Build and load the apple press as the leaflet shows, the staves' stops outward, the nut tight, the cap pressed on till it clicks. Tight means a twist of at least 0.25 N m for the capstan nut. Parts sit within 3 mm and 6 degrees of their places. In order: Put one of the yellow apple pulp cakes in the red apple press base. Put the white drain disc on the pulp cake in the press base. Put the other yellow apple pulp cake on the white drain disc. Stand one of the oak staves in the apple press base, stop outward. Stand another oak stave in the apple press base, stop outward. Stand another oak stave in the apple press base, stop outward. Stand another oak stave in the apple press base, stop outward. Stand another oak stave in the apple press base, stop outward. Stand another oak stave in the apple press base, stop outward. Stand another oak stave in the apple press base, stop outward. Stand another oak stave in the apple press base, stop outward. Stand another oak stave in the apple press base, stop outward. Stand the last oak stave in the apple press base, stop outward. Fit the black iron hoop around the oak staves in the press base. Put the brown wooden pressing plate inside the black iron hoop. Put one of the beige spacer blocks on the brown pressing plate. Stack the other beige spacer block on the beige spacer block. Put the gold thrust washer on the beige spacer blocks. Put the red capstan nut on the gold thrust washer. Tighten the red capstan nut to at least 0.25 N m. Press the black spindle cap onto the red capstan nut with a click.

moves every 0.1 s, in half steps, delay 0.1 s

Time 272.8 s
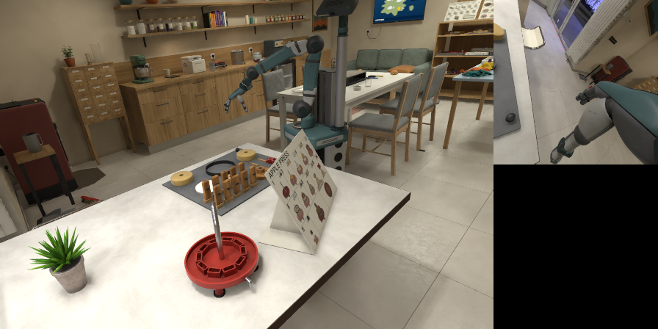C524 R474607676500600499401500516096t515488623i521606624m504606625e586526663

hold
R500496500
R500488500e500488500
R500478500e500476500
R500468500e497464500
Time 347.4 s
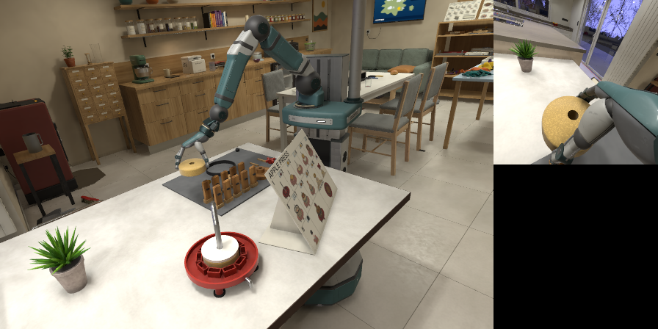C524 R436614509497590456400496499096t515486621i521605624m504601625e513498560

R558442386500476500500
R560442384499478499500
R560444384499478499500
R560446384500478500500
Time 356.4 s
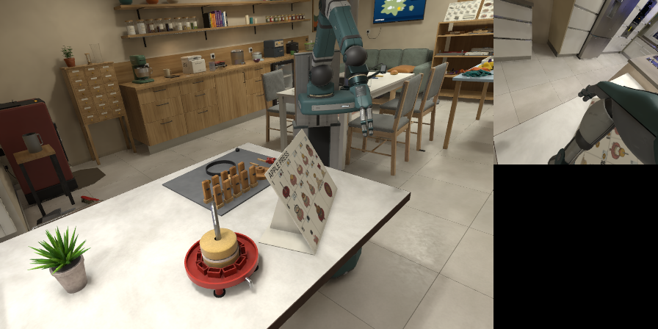C524 R608583502525596511474518405096t515478618i521616619m504616620e592483601

B451496577
B454496573
R499500499 B458497567
B462497559
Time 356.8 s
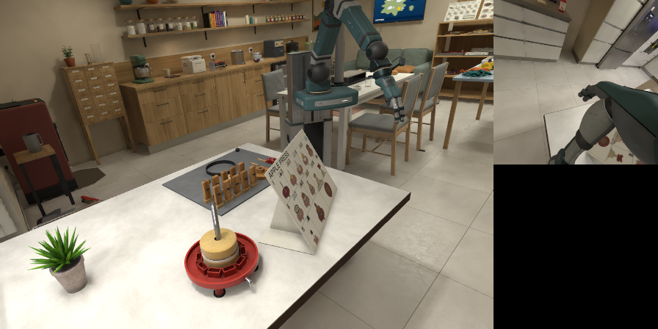C524 R635583527522596516493517402096t515478618i521616619m504616620e600483618

B466498553
R499500499 B471498545
B476499536
R500502497500500500500 B482499528
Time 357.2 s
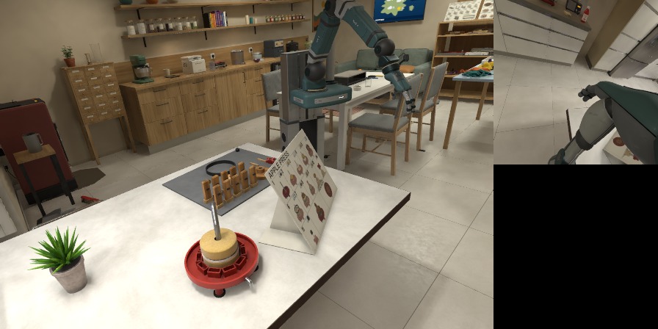C524 R653583549519596519508517402096t515478618i521616619m504616620e604483634

R499502499 B489499519
B495499510
R500502497 B502499508
R500500497 B511499515
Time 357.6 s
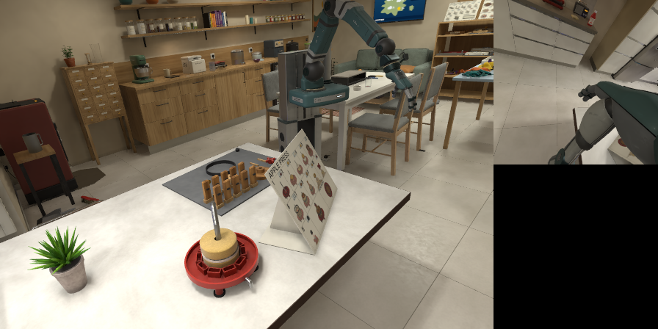C524 R656583556519596519512517402096t515478618i521616619m504616620e605483641

B520500529
B529500543
R504502498 B537501553
R503500500 B544502562
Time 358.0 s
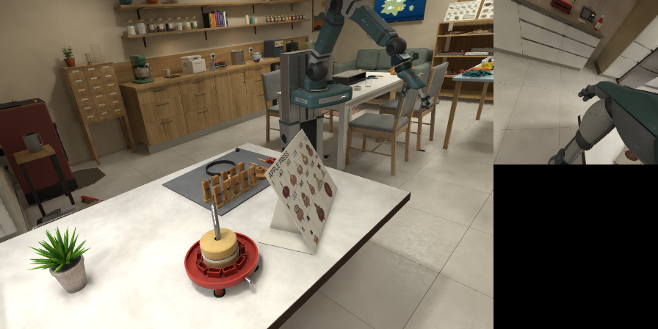C524 R670583553517596520519517403096t515478618i521616619m504616620e611483636

R503502500 B550503571
B556504577
B561505582
B564506585
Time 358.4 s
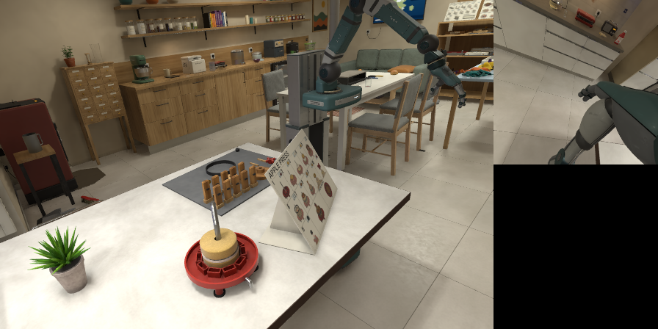C524 R710583554512596524540517410096t515478618i521616619m504616620e636483620

B565506585
B565506583
B564506582
R501500501 B561506578
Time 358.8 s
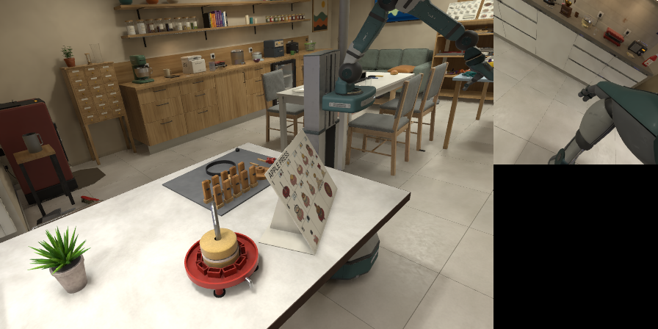C524 R747583563507596526559517421096t515478618i521616619m504616620e656483613

B557505571
B552505563
B546504556
B539503546
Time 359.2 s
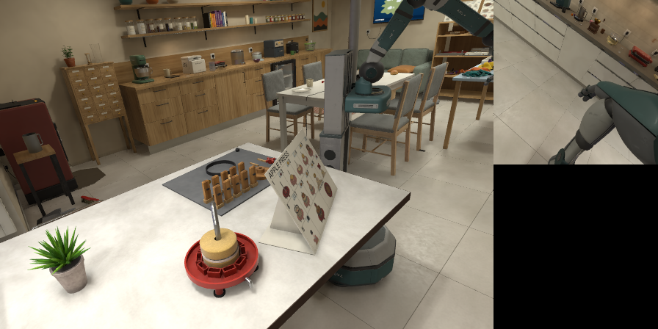C524 R784584582500596527575518437096t515478618i521616619m504616620e688484609

R497498500 B531503535
B523502526
B514502514
R497498497
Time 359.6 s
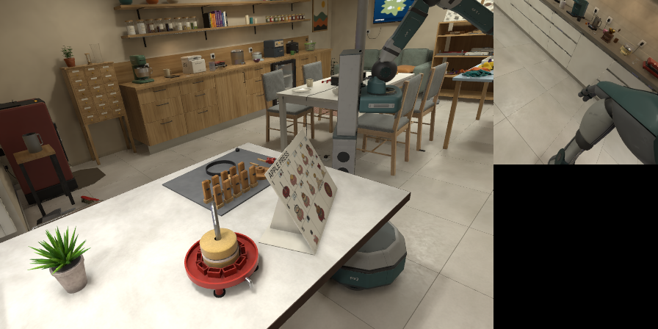C524 R796584590498596527580517443096t515478618i521616619m504616620e698483609

B503502497
B506502492
B512501485
B518501476
